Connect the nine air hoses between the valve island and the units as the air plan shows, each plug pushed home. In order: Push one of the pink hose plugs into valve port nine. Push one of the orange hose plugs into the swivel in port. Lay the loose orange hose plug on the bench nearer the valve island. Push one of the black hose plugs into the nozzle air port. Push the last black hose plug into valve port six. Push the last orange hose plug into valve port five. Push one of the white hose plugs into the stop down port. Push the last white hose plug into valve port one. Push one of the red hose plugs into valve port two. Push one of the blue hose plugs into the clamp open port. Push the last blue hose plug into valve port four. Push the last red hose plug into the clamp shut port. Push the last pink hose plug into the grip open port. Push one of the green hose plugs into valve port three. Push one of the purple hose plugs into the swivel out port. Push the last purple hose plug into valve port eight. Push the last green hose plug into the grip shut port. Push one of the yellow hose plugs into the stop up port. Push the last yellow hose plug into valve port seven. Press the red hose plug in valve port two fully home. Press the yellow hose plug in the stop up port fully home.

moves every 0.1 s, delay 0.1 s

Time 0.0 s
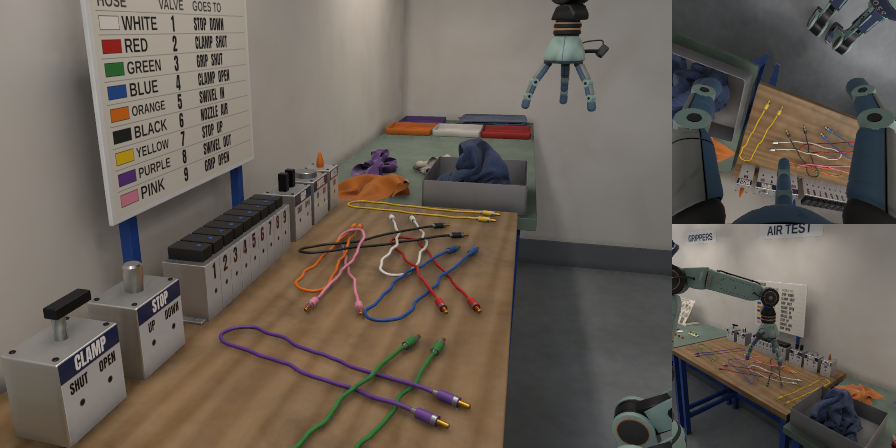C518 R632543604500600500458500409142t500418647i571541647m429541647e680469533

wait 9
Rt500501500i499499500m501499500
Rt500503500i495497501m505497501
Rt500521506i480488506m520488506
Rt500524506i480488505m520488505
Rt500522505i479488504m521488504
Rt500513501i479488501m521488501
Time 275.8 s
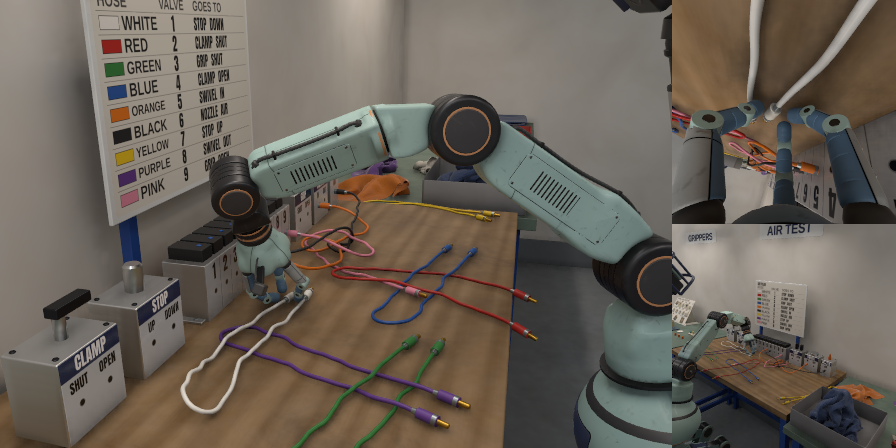C518 R475612493521587544413496549022t500466646i512506645m492505646e546537470

R500502501499500500500i497497502
R501503503i496498501
Ri498500502
Ri502504502
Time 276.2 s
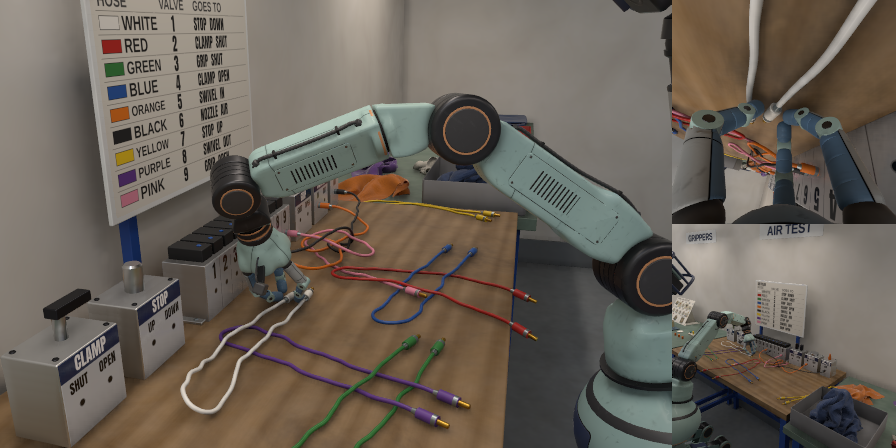C518 R475612494521588543413497549018t500466646i506503646m492505646e546537471

Ri506507503
Ri510510502
Rt500505500i503502500
R499502500t500512500
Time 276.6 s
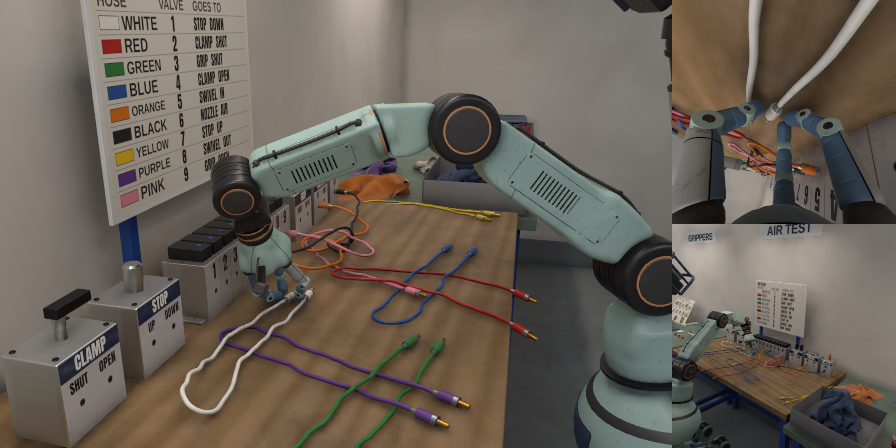C518 R476612494521588543413497549020t500466646i508506646m492505646e546537471

R499503500t500512500i501498501
R499504500t500512500
R499506501t500512500
R499508501t500507500
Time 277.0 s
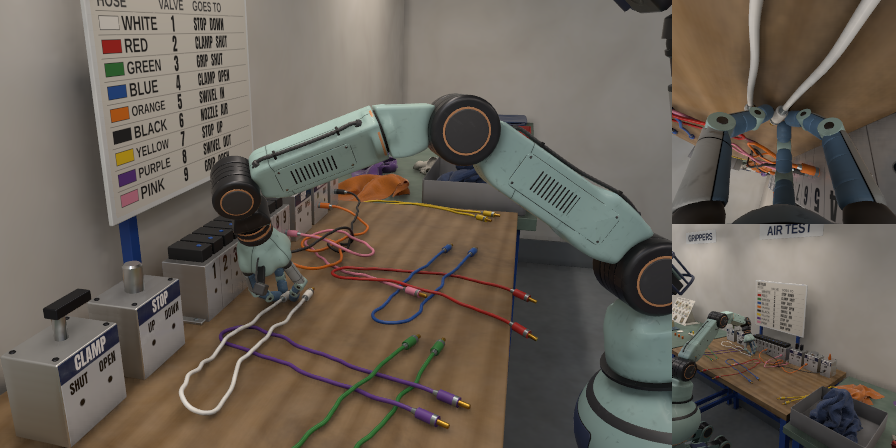C518 R476612494521588543413497549011t500479647i507506646m492505646e546537471

R499509501500500501500t500510495i488491492m514491491
R498510502t500520487i475483479m526484478
Rt500526483i470480471m532480470
R498509501t500528483i470481470m531481470
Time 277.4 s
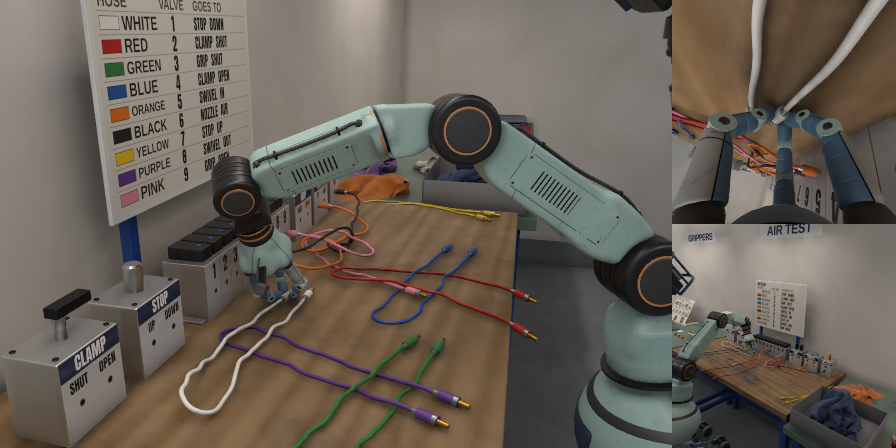C518 R476613494521588543413497549005t500481645i505504645m495504645e546537471

Ri469481469m531481469
hold
hold
R499500502
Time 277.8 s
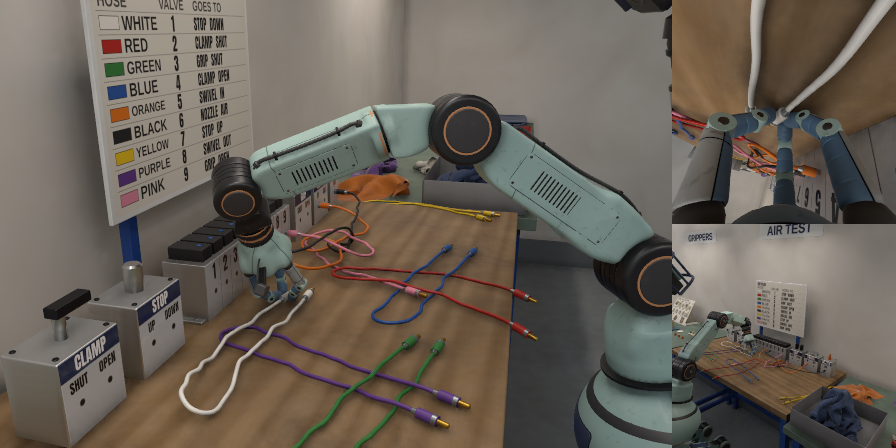C518 R476613494521588543413497549005t500482644i505505644m495504645e546537471

R500492501500497501500
R498480491500486501500
R496471477499474500500t500522488i474483476m527483476
R493474468499467500500t500519491i478485481m523485481
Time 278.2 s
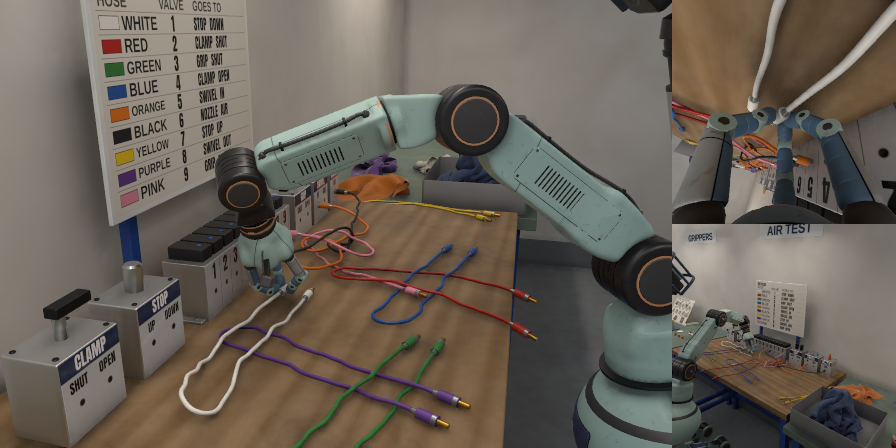C518 R475606490512588546405497530005t500482644i505505645m495504645e551531469

R491481465500464500500t500520489i476484479m525484479
R489486464500463500500t500523487i473482475m528483475
R489489463499463499500t500526485i471481471m530482471
R489491464499463499500t500527483i469480469m532481468
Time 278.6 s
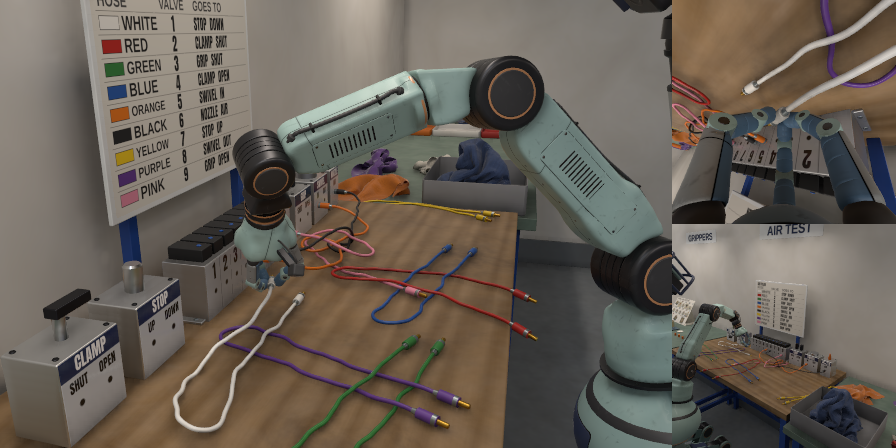C518 R470599474487588545403498476005t500482645i505505645m495504645e560523464

R488493464499463499500
R487495464499463499500t500527484m531481469
R486497464499463500500
R485500464500463500500
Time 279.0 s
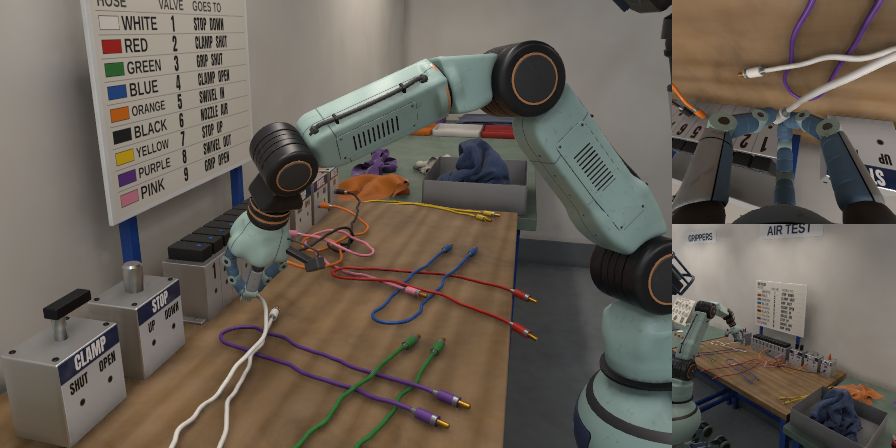C518 R464597458466589531430499428005t500482644i505505645m495504645e565519463

R483503465500464499500
R480510469500470499500
R479515475499477500500
R483516485499486500500
